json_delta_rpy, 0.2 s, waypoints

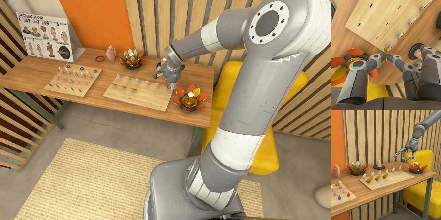R 617 16 142, 34 3 -94, 92 19 34, 0, tips 0 -12 175, 30 98 175, 0 8 178, -30 96 175. Base. Head -10 56. Camera 10 144 771, 55 -10 -83, -17 -98 0

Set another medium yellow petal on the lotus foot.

{"arm": {"position": {"x": -25.9, "y": -65.2, "z": 18.5}, "rotation": {"roll": 2.7, "pitch": 1.3, "yaw": 15.7}, "thumb": {"thumb_x": 0.0, "thumb_y": 8.1, "thumb_z": -3.1}, "index": {"index_x": 0.0, "index_y": -1.0, "index_z": 0.0}, "middle": {"middle_x": 0.0, "middle_y": -13.9, "middle_z": -6.2}, "ring": {"ring_x": 0.0, "ring_y": -1.3, "ring_z": 0.5}}, "head": {"pan": -0.1, "tilt": 0.0}}
